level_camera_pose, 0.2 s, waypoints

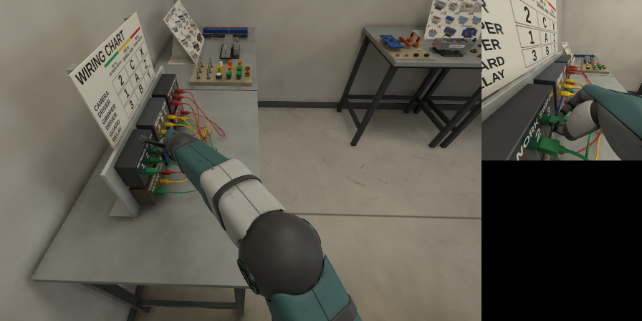R -268 533 512, -66 75 9, 15 1 99, 1, tips 15 38 124, 16 61 126, 7 45 62. Base. Head 53 49. Camera 697, 0 75 66, 100 0 0
R433633378434575509515501599001t500500500i500500500m500500500 B500500500 E500500

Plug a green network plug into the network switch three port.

R433633378434575509515501599000t502510497i501489497
